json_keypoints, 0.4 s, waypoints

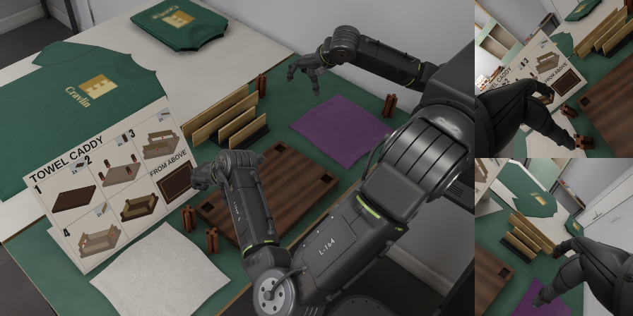R 545 -161 260, 0 0 -100, 100 -1 0, 81, tips 13 -10 104, 20 87 105, 5 89 105, -9 34 56, -18 33 51. L 486 250 205, 0 0 -100, -100 0 0, 81, tips 13 10 104, 20 -87 105, 5 -88 105, -9 -34 56, -18 -33 51. Base. Camera -56 718 1106, 47 -48 -74, -71 -70 0
{"right": {"points": [544.8, -160.6, 380.5, 494.3, -160.5, 260.6, 594.9, -161.0, 260.4], "thumb": [12.7, -9.7, 103.5], "index": [19.8, 87.1, 104.8], "middle": [5.2, 88.5, 105.3], "ring": [-8.5, 33.7, 56.0], "little": [-18.2, 32.6, 50.5]}, "left": {"points": [486.2, 250.5, 325.0, 435.6, 250.5, 205.1, 536.2, 250.3, 204.8], "thumb": [12.7, 9.7, 103.5], "index": [19.8, -87.1, 104.8], "middle": [5.2, -88.4, 105.3], "ring": [-8.5, -33.7, 55.9], "little": [-18.2, -32.7, 50.5]}, "base": [0.0, 0.0, 0.000]}

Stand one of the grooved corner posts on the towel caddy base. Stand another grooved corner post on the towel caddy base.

{"right": {"points": [519.8, -230.6, 349.9, 482.0, -225.2, 230.1, 556.7, -236.1, 229.8], "thumb": [12.8, 3.6, 104.5], "index": [19.8, 72.3, 105.5], "middle": [5.2, 75.0, 105.3], "ring": [-8.6, 33.9, 56.0], "little": [-18.0, 32.2, 50.8]}, "left": {"points": [534.2, 269.8, 261.0, 496.2, 272.1, 141.1, 571.6, 268.3, 140.9], "thumb": [12.8, -3.6, 104.5], "index": [19.8, -72.3, 105.5], "middle": [5.2, -74.9, 105.3], "ring": [-8.6, -33.8, 55.9], "little": [-18.0, -32.7, 50.5]}, "base": [0.1, 0.0, 0.000]}
